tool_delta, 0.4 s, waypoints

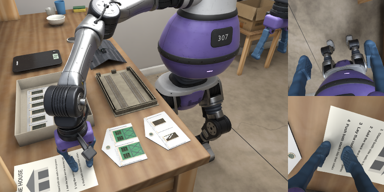R -173 513 400, 0 100 0, -92 0 -39, 22. L 412 336 705, 0 100 0, -92 0 -39, 100. Camera 533, 0 59 81, 100 1 0

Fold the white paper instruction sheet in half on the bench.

R500500511500500500500 L500500500
